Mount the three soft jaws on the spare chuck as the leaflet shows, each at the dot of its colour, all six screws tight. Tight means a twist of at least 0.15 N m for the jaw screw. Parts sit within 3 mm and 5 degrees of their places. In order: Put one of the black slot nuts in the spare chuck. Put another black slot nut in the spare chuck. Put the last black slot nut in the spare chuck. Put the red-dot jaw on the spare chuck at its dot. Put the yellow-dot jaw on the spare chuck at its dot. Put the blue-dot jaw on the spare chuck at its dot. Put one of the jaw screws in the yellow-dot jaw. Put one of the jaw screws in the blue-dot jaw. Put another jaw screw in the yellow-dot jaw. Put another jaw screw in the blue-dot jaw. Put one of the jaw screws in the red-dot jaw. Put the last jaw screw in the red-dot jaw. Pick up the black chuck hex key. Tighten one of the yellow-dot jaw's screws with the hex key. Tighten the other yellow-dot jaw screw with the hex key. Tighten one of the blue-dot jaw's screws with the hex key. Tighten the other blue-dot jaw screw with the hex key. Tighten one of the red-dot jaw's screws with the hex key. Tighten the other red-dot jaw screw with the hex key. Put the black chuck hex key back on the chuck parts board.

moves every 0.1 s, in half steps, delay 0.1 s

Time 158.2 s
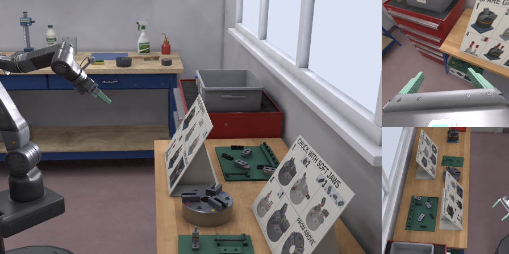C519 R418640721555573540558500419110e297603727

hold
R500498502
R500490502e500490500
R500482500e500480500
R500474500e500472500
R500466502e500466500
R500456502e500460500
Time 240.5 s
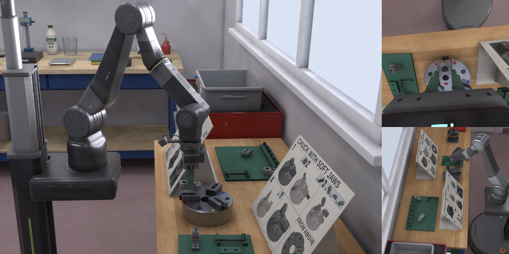C519 R507677598500600500492500600030e462546635

hold
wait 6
R498506502
R498514502
R498518500
R496516501
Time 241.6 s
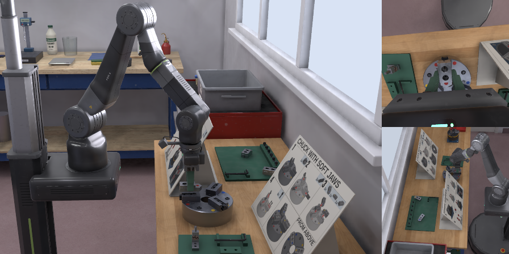C519 R508680598500600500492500600030e464548635

R496514501
R498510502
R498506502
hold
hold
R499502504
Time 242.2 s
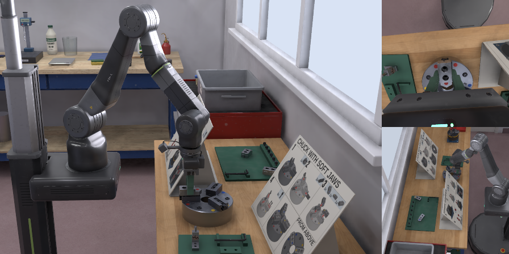C519 R507682598500600500492500600030e466549634

hold
hold
hold
R498502502
R498500500
hold
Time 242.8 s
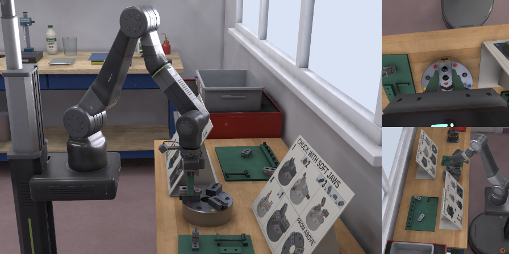C519 R508683598500600500492500600030e466549634

hold
R500500502500500500512
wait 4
R498500500
hold
hold
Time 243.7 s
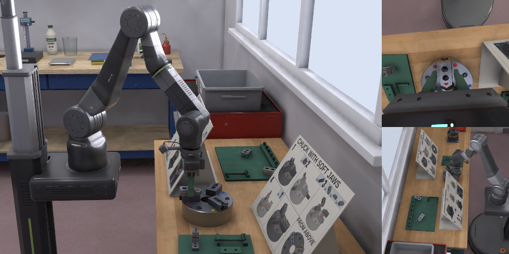C519 R508683598500600500492500600042e466549634

R498498502
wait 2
R498478502
R501456504
R516442512
R539442521500504500500
R573454537500508500500
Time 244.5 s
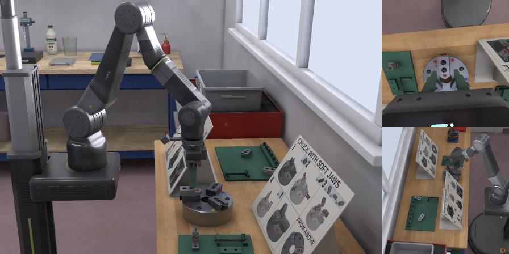C519 R512672600500600500493500600042e461545638

R599470550500510500500
R612486558500512500500
R615496560500512500500
R611502564500514500500
R606504571500514498500
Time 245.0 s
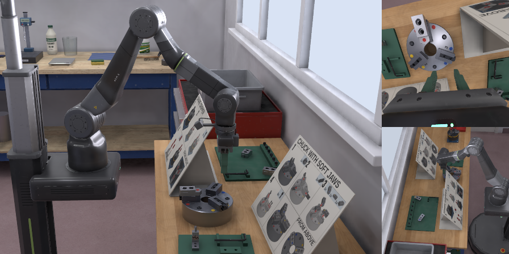C519 R539668613499600500503500600042e472550644

R601504580500514498500
R594502587502516498500
R587502594502516498500
R579502599500514498500
R572504606500514500500
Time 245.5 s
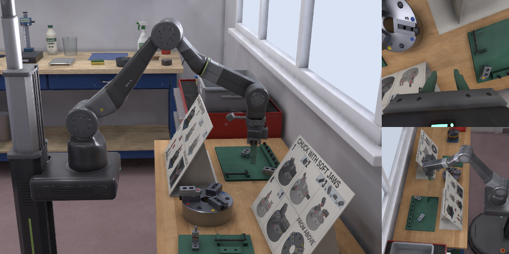C519 R567670638500600499519501598042e489564656

R565508611502514500500
R561518611502514498500
R556530608500512498500
R548556593500512500500
R538576572502510500500
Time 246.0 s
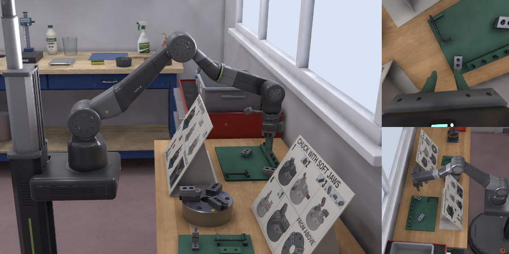C519 R583675665500600499530501595042e498575668

R524578543502506498500
R509564519
R501536504
hold
hold
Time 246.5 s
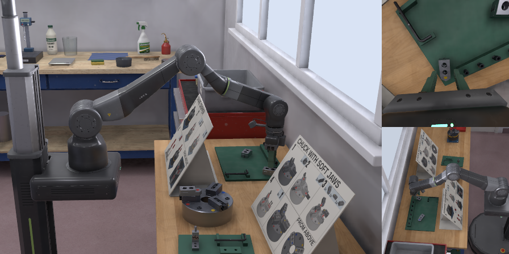C519 R588691673500600500534500594042e506588675

hold
hold
hold
R498498498
hold
R498498498
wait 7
R498510498500502500500
R500524498
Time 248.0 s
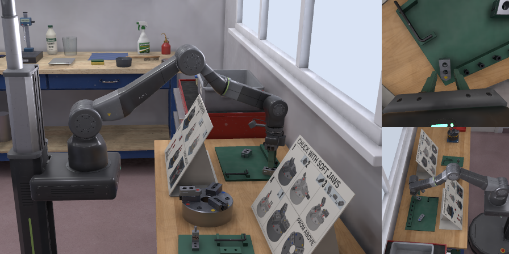C519 R588691673500600500534500594042e506588675

R500530498
R498528498
R498522498
R498514498
hold
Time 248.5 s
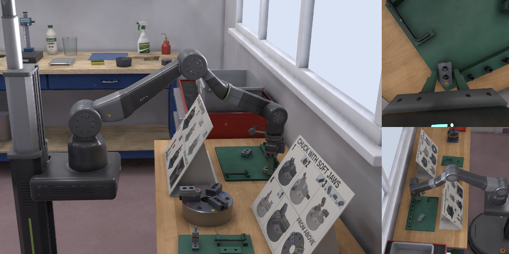C519 R588699672500600500534500594042e508592675

R498500500
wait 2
R498498500500500500460
R498498500500500500460
R498498498500500500460
R498498498500500500462
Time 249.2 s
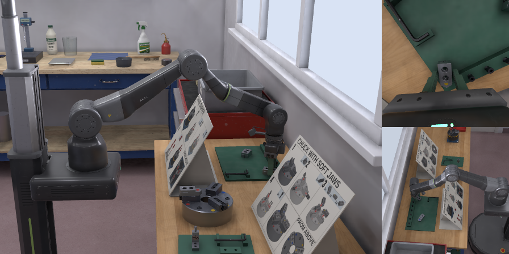C519 R588699672500600500534500594030e508592675

hold
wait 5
R498484500
R495470495500498500500
R478460469500482500500
R457458435500462500500
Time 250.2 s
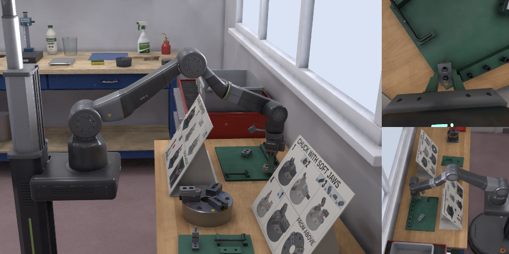C519 R586694670500600500529500596030e506588673

R440460409500440500500
R432464398500422500500
R432470398500414500500
R435474404498412500500
R438478409498410500500
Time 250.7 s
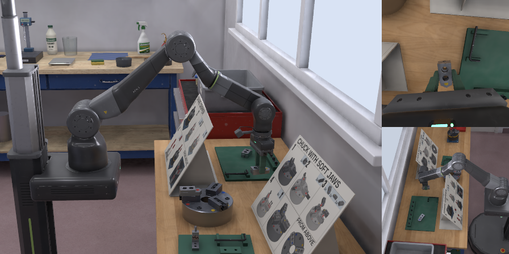C519 R571686647501600501468500595030e498573662

R440478413498408500500
R442478413498410502500
R443480415498410500500
R443480415498410500500
R441478415498412500500
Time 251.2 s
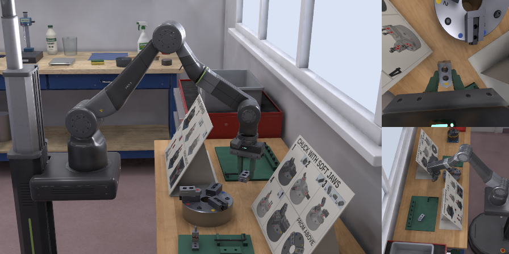C519 R553680621501600500405500531030e487562647

R440480411500414500500
R438480407500414500500
R435482402498418500500
R433484402498426500500
R443494417498446500500
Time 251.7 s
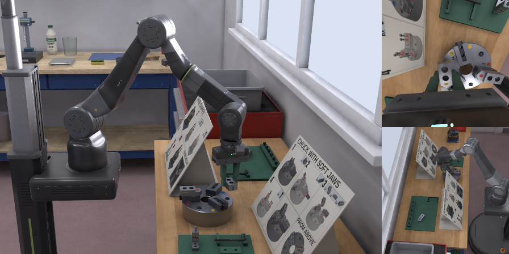C519 R536676595500600500410501456030e477557634

R458502439498468500500
R478504469
hold
hold
R497498504500498500500
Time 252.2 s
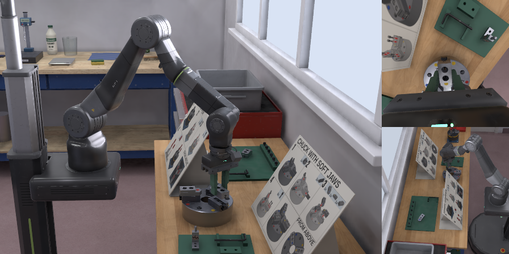C519 R531677586500600500417500444030e475556629

hold
R498498502500500500500
hold
hold
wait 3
R498506500
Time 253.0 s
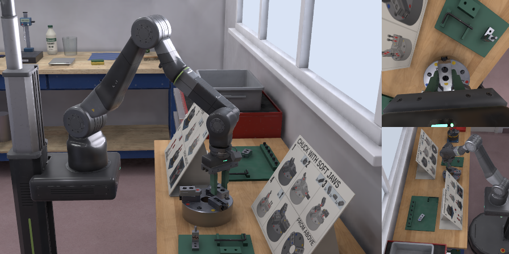C519 R530677587500600500418500443030e475556629

R500514502
R500516502
R500514502
R498512502
R498510502
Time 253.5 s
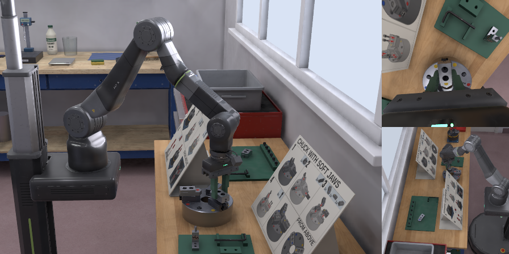C519 R531681587500600500418500443030e477558629

R498506502
hold
R498498500
R496498501
hold
R496498501
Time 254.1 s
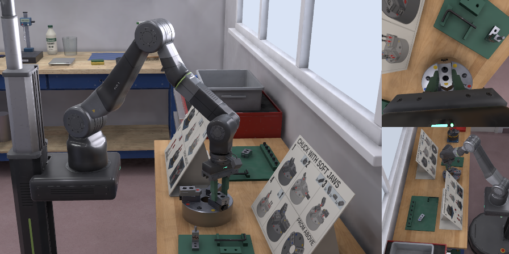C519 R531682586500600500418500443030e478559628

hold
R496500502
hold
hold
hold
R498500502500500500512
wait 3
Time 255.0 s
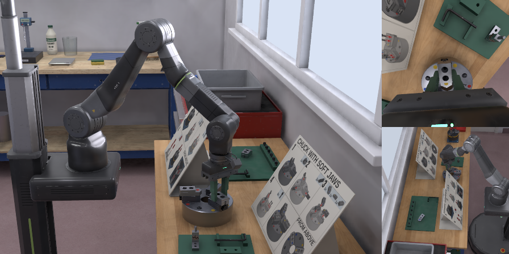C519 R531682587500600500418500443030e478559628

hold
hold
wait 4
R497498504
hold
hold
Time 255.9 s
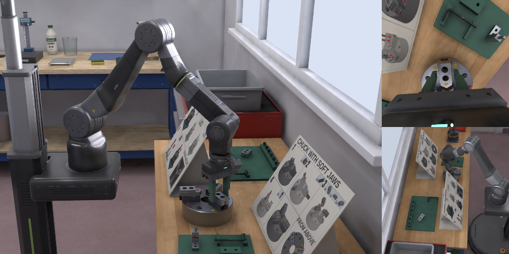C519 R530683587500600500418500443042e478559628

hold
R498476502
R501458508
R517460534498504500500
R535476564498508500500
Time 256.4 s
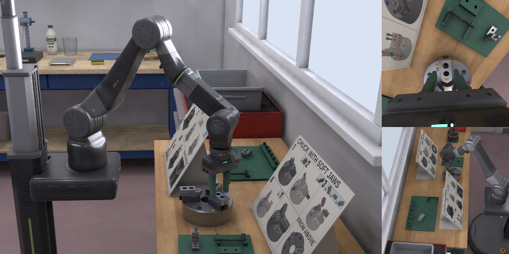C519 R532676590500600500417500444042e476556631

R550490592496514502500
R558500607496520502500
R561506613494526501500
R561508613494528501500
R557508614494530501500
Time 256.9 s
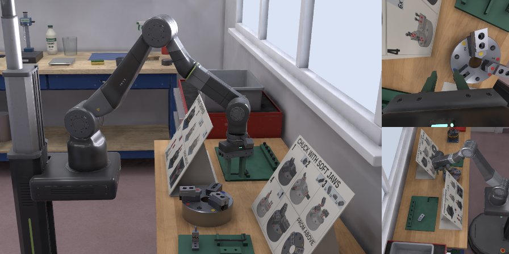C519 R547676614498600495409497459042e481558644

R553510616494530501500
R550510619492532499500
R544512619492534499500
R538512620492534499500
R532510623492534499500
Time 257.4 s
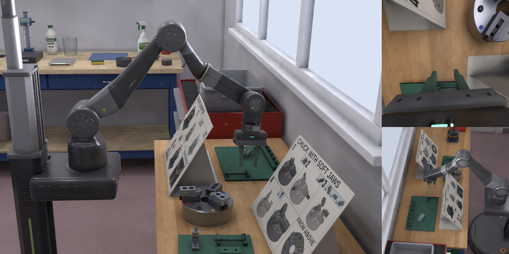C519 R562680649495599488401494492042e491566665

R524510626494532499500
R518512625494532497500
R512512625492532497500
R506512626492530497500
R502512627494528497500
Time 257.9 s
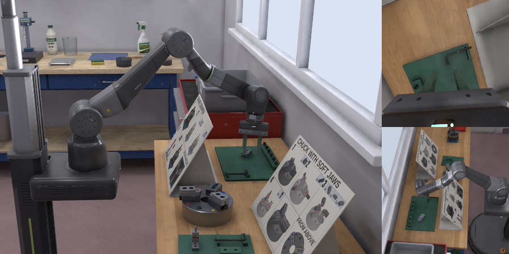C519 R567683680492598482402496519042e494573681

R502512627494526497500
R502514625494524499500
R501520617496520499500
R500524593498514498500
R498522565
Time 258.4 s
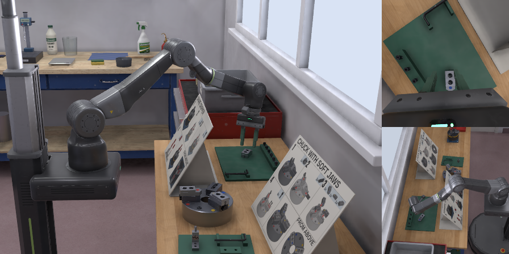C519 R569688715490597478409500541042e496589704

R498514531500502498500
R499504506
hold
hold
R498498498
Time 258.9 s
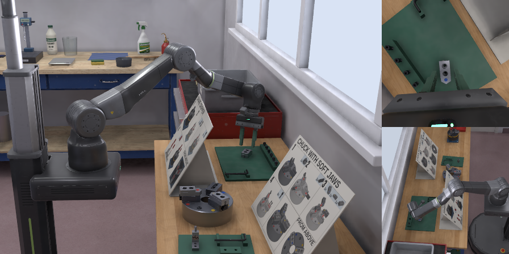C519 R569690720490597478409501542042e496592706

hold
R498498496
hold
hold
R499498496
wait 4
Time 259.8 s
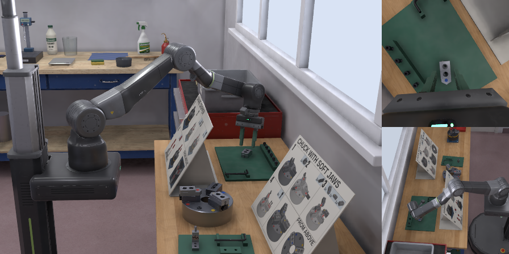C519 R569690719490597478409501542042e496591706

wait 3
R498510498
R498522498
R498528496
R499528496
R499522496
R498514498
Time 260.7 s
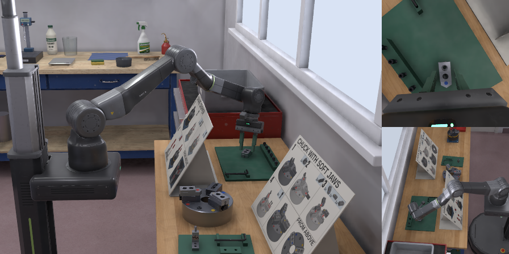C519 R569697719490597478409500542042e498595707

hold
hold
hold
R500498498500500500460
R500498498500500500460
R498498498500500500460
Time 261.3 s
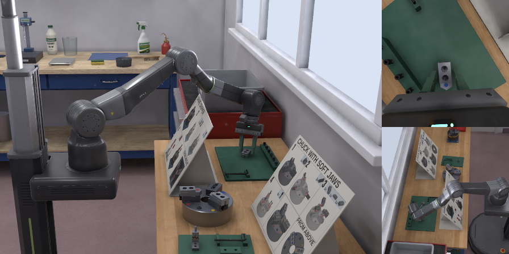C519 R569698719490597478409501542042e498595707

R498498498500500500464
hold
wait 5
R498484498
R497470492
R495456462
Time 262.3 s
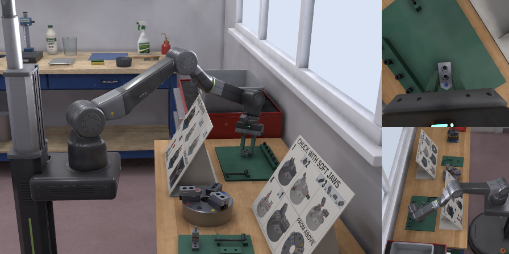C519 R569696719490597477409501542030e497594706

R492450426
R490448394
R488452377500504500500
R489456370502514498500
R487460371501530492500
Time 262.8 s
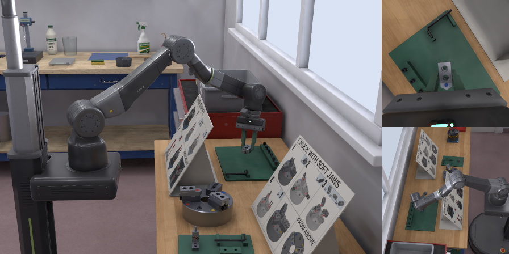C519 R567685698490597478410501543030e495580694

R484462375502558486500
R479464382505584479500
R474466394507596479500
R472468405508598481500
R469470413508598485500
